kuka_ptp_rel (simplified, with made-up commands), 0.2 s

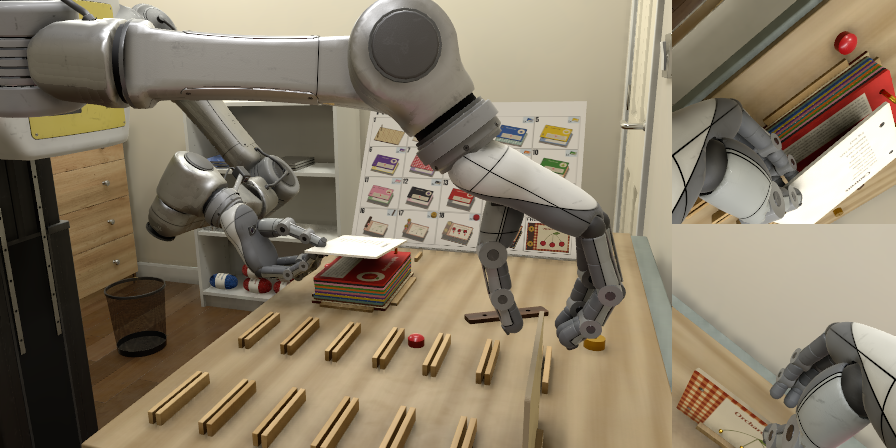R joints 72 42 -64 49 70 -51 20, 891 -342 998, 0 0 -100, 100 8 0, 24, tips 15 30 134, 25 71 136, 7 71 135, -12 71 131. L joints 35 17 -78 112 -19 -97 -95, 558 -16 932, 100 -1 4, -4 0 100, 0, tips 17 -41 134, 25 -57 135, 7 -55 134, -11 -53 131. Torso joints 773. Base. Camera 912 -821 1198, -36 90 -25, 93 36 -4

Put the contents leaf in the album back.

R: PTP_REL {A1 0.16, A2 0.02, A3 -0.43, A4 -0.10, A5 0.34, A6 0.18, A7 0.01}
R: GRIP(23.8)
